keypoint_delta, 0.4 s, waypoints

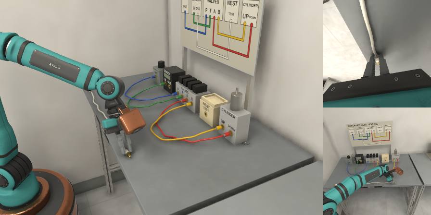R -143 541 749, 20 91 -37, 89 0 46, 13. Camera 558, -2 45 89, 100 4 0

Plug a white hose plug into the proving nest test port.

R496468499524501511499501504
